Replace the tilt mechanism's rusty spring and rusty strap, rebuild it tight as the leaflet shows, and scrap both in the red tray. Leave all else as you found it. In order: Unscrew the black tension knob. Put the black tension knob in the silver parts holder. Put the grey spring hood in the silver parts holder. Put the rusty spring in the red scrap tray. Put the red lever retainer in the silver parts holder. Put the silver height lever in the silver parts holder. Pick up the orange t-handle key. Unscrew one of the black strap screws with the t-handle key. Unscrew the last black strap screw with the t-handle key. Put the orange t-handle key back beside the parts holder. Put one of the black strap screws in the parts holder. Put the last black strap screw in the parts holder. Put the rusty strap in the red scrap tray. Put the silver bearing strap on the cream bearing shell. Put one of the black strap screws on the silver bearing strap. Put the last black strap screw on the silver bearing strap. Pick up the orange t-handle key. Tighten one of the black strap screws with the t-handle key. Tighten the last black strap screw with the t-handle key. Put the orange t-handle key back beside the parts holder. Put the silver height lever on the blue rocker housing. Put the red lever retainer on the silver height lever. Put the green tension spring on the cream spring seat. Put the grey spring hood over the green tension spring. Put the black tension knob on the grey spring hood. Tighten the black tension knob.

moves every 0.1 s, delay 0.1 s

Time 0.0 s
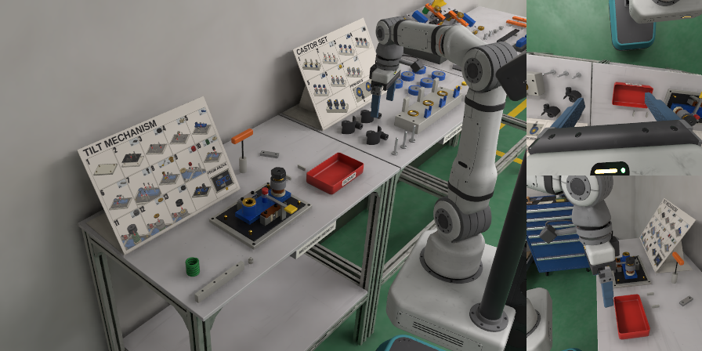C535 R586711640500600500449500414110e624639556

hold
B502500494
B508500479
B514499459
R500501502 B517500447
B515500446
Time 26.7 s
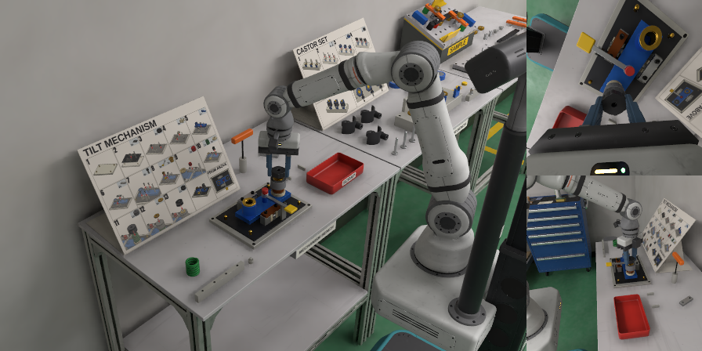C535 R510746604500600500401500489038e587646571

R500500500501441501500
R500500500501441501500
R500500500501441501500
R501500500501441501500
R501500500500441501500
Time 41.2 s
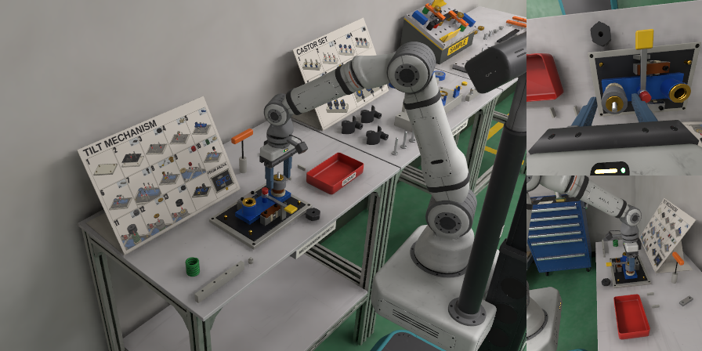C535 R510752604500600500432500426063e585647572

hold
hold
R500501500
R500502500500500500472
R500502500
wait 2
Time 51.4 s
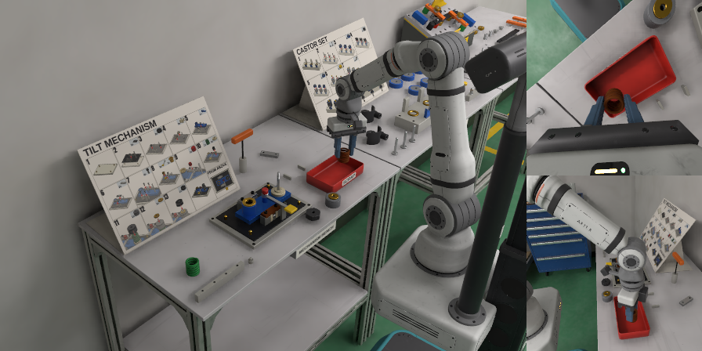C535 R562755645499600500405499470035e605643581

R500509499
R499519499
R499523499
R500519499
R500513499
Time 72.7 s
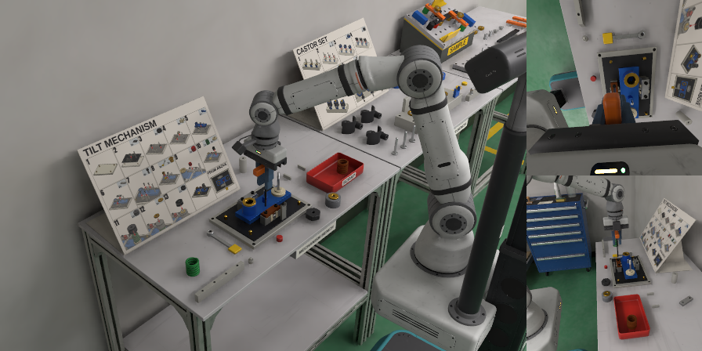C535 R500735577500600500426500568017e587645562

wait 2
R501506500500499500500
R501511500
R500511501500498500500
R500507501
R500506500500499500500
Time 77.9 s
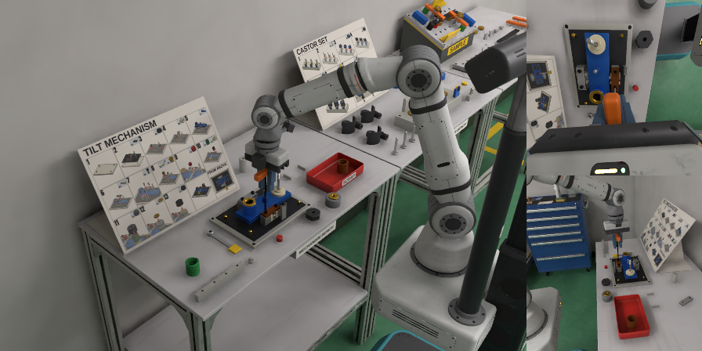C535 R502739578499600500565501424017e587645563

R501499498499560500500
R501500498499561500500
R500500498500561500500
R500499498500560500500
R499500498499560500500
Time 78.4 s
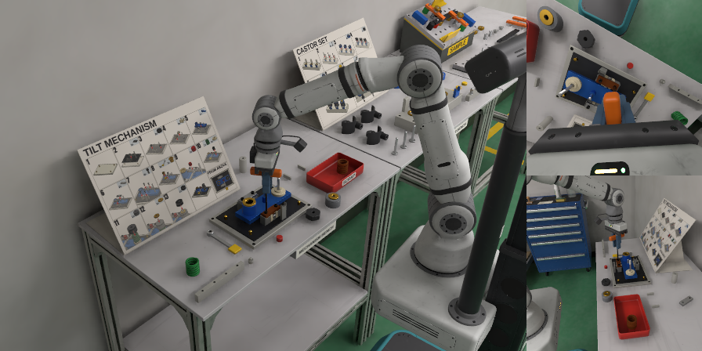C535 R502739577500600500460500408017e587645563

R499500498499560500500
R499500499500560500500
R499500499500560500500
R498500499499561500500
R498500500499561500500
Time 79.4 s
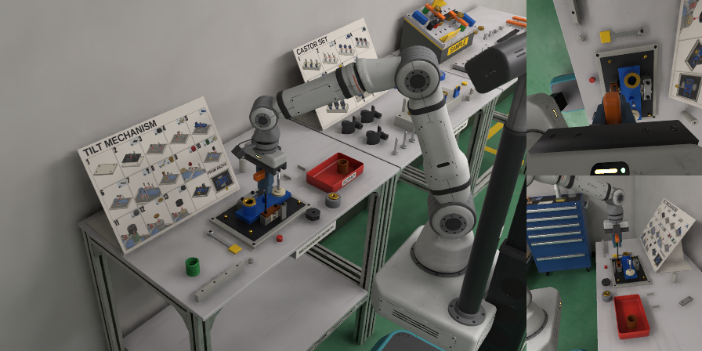C535 R501739577499600500439500579017e586646563

R500506500500508500500
R499505499
R499503500
hold
hold
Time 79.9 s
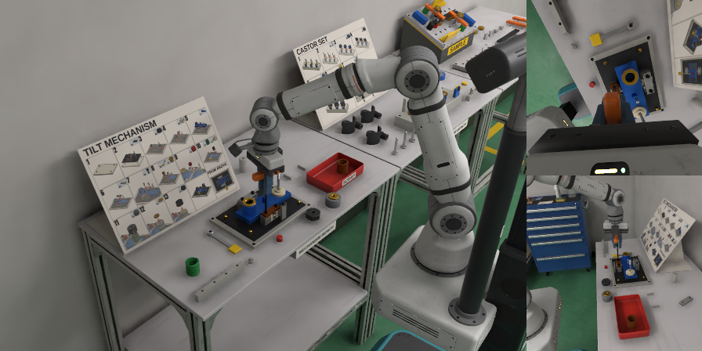C535 R501740577500600500445500584017e586646563

R499500500
R500497500
R500496500
hold
hold
hold
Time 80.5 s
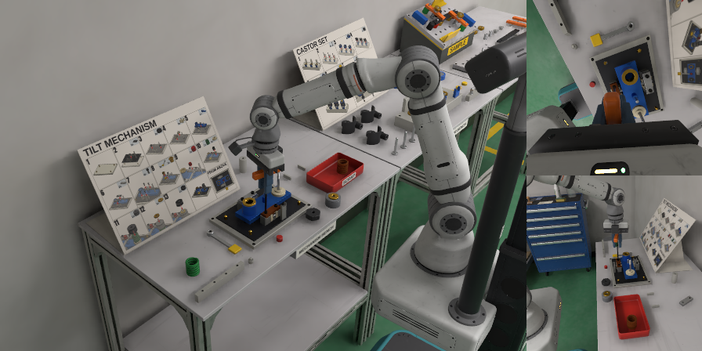C535 R501739577499600500445500584017e586646563

hold
R500500499500501500500
hold
R500500500
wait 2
R501500500
R501501501
R501503501
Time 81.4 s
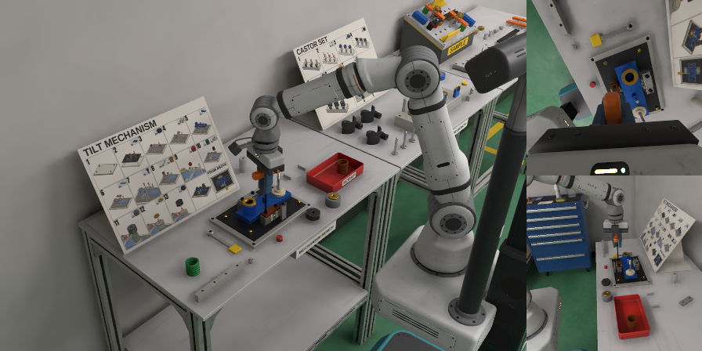C535 R501739577499600500446500584017e586646563

R501505500
R501504500
hold
hold
R501492500
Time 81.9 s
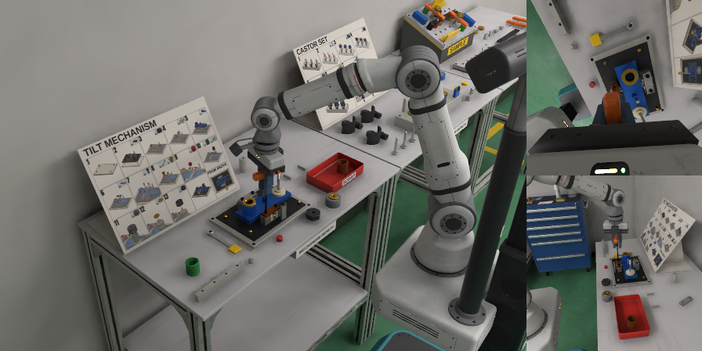C535 R501740577499600500446500584017e586645563

R501483500
R501484500
hold
hold
hold
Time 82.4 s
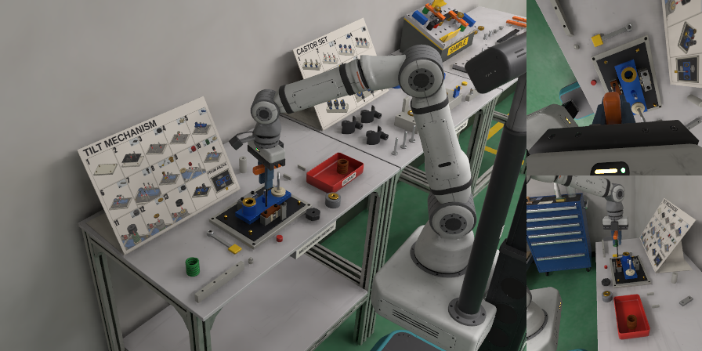C535 R501735577499600500446500584017e588645563

hold
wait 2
R500505500
R500511500500499500500
R499511500
R499507500
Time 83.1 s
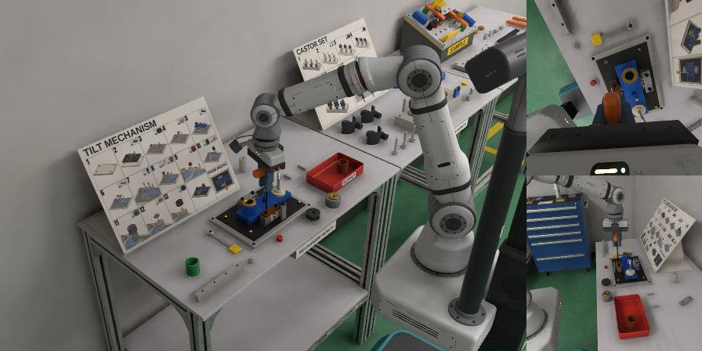C535 R501739577499600500445500584017e587645563

R500506500
R500506500
hold
hold
R500500500
R501497500
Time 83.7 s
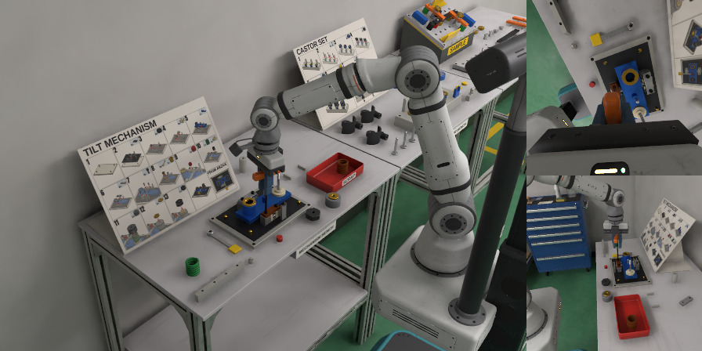C535 R501740577499600500445500584017e586646563

R501496500
hold
hold
hold
hold
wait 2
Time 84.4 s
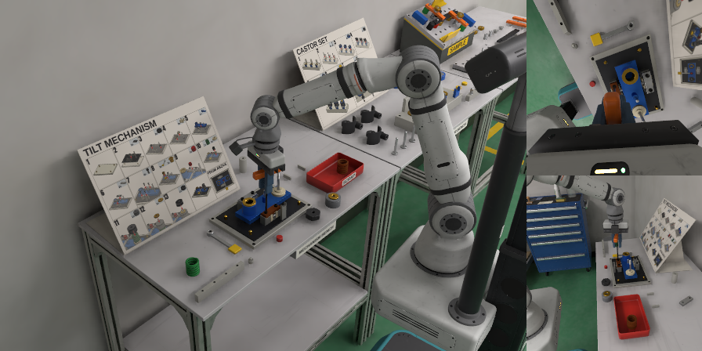C535 R501739577499600500445500584017e587645563

R500501500
R499502500
R499503500
R500505500
hold
hold
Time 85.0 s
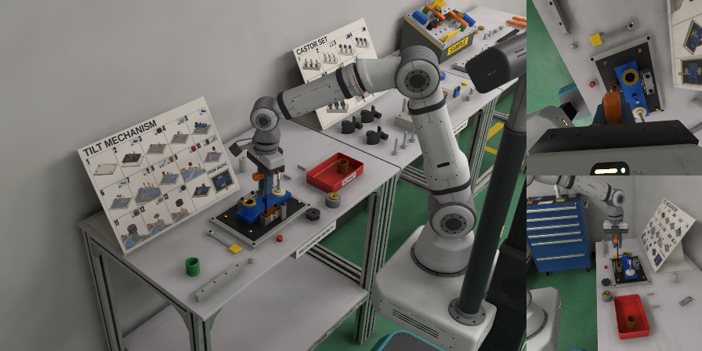C535 R501740577499600500445500584017e586646563

hold
R500500500
R500497500
R500496500
hold
hold
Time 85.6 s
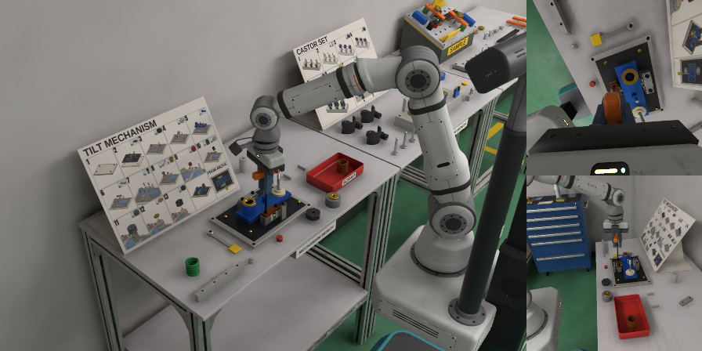C535 R501739577499600500445500584017e586646563

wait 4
R501501500
R502502500
R501503501
R501505501
hold
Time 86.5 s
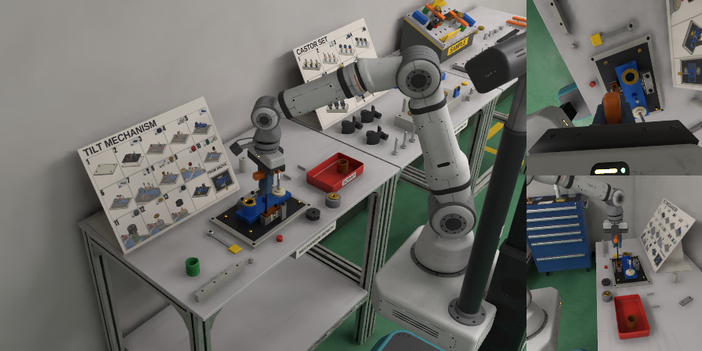C535 R501740577499600500445500584017e586645563

hold
R501492500
R501483500
R501484500
R500493500
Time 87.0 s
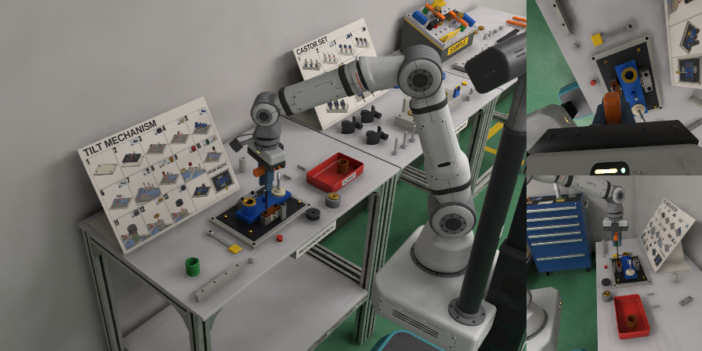C535 R501735577499600500445500584017e588645563

hold
hold
hold
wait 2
R500506500500499500500
R500511500
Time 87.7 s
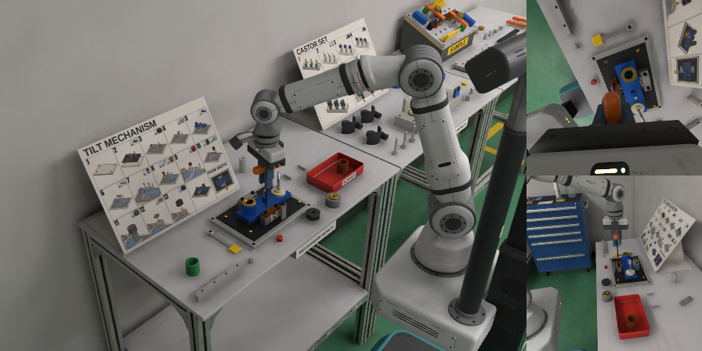C535 R501735577499600500445500583017e588645563

R499511500500498500500
R499507500
R500506500
R500506500
hold
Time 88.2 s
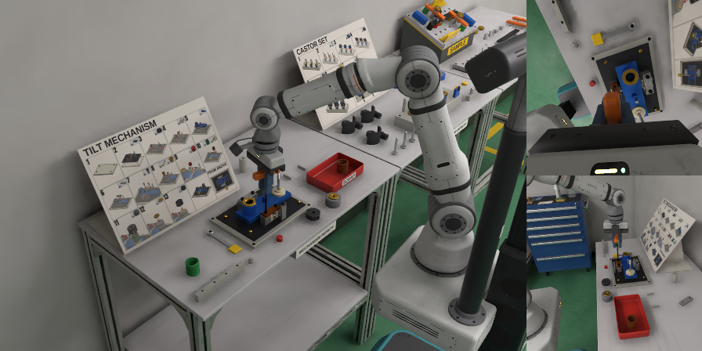C535 R501740577499600500443500582017e586646563

hold
R500500501
R500497501
R501496501
hold
R500499500
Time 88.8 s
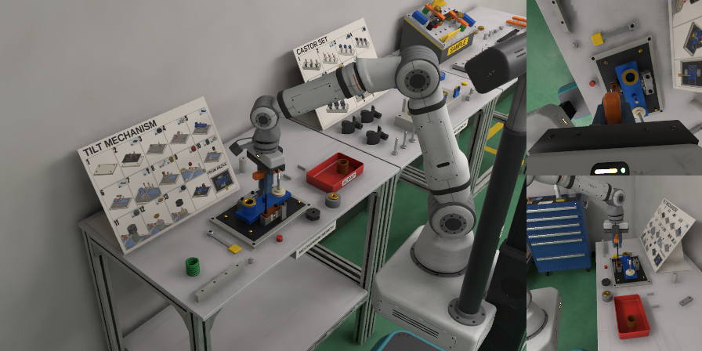C535 R501739578499600500443500582017e587645563

hold
hold
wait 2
R500501499
R500502498
R500503498
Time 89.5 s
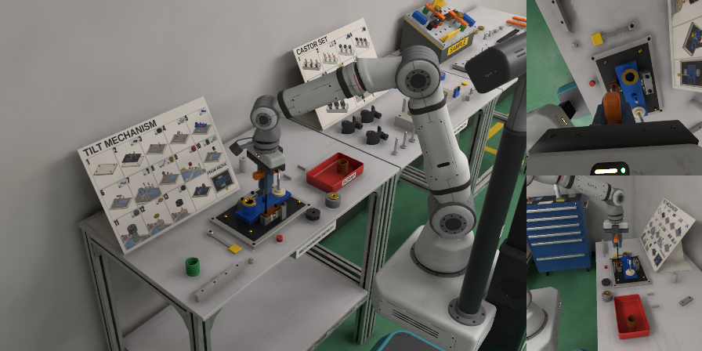C535 R501740577499600500443500582017e586646563

R501504499
R501504499
hold
R500503500
hold
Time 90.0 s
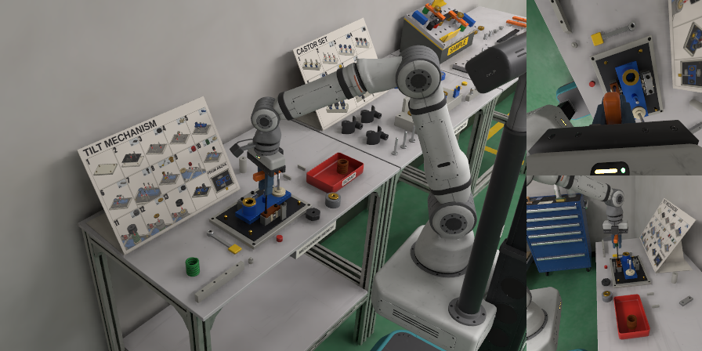C535 R501740577499600500443499582017e586645563

R500503500500496499500
R500502499500475499500
R501501499500453499500
R501500500500442500500
R501500500500440500500
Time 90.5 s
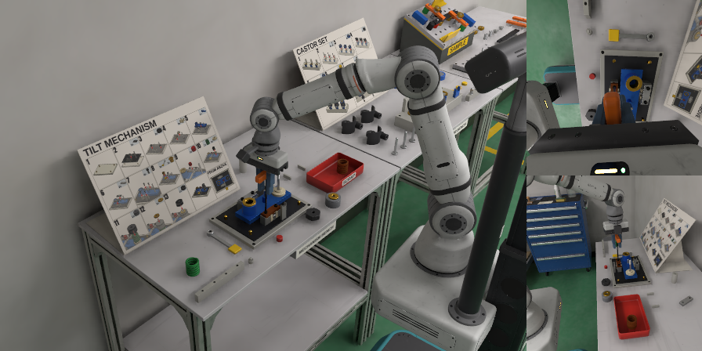C535 R501740577500600501408499538017e586646563

R501500500500440500500
R501500500500440500500
R501500500500440500500
R501500501500440500500
R500500501500440499500
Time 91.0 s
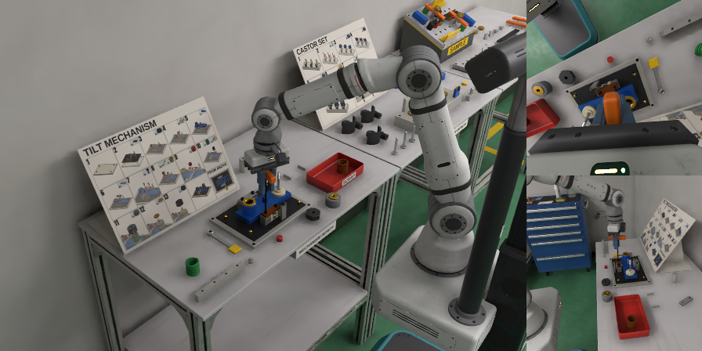C535 R502740577499600500425500434017e587645563

R500500501500440500500
R500500501501440500500
R500500501501440500500
R500500501500440500500
R500500501500440500500
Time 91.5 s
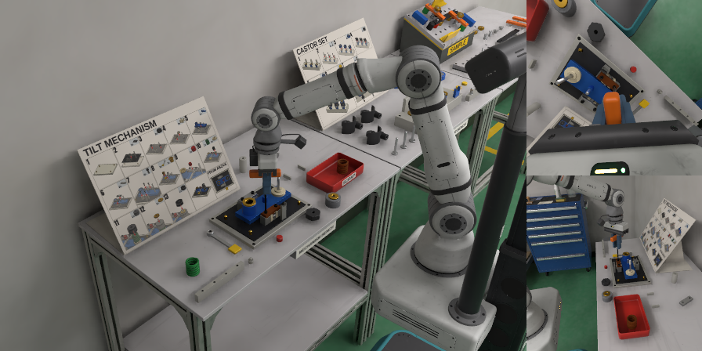C535 R502740578500600500526500403017e586645563

R499500501500440500500
R499500500501440500500
R499500500500441500500
R499500500500441500500
R499500500500440500500
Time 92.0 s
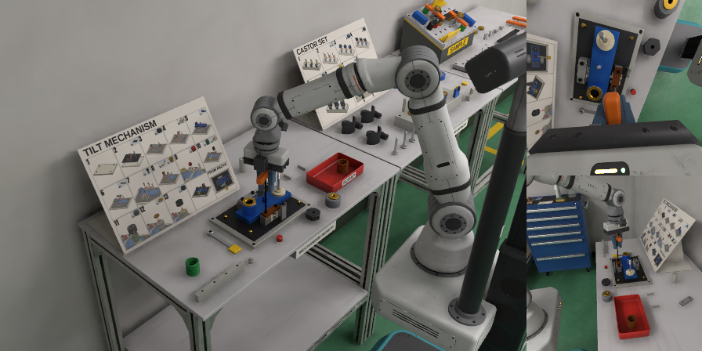C535 R501740578500600500598500479017e586646563

R499500500500440500500
R499500499500440500500
R499500499500440500500
R499500499500440500500
R500500499499444500500
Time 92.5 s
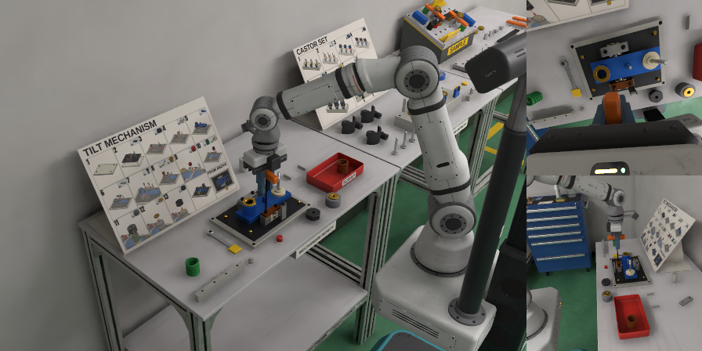C535 R501740578500600501562499579017e586646563

R500500499499465500500
R500500499500487500500
hold
hold
R500497500499510500500
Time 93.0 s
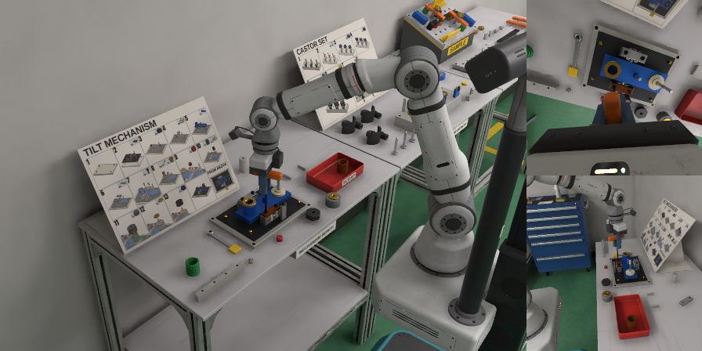C535 R501740577500600501534499594017e586646563

R500494500499522500500
R501494500499538501500
R501498501500552501500
R501500501500558500500
R501500501500560499500
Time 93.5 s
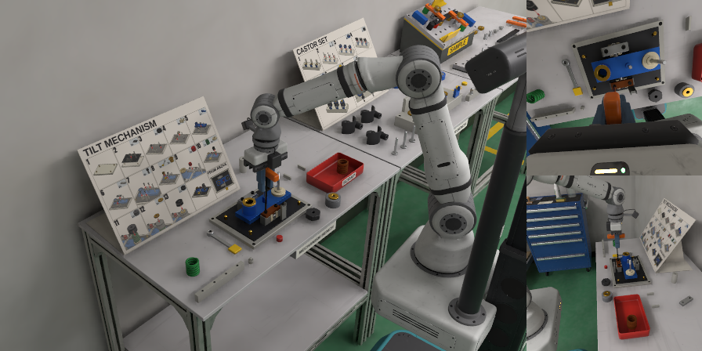C535 R501738578499600500589500546017e587645563

R501499500500560500500
R501499500500560500500
R501499500500560500500
R501500500500560500500
R501500499500560500500
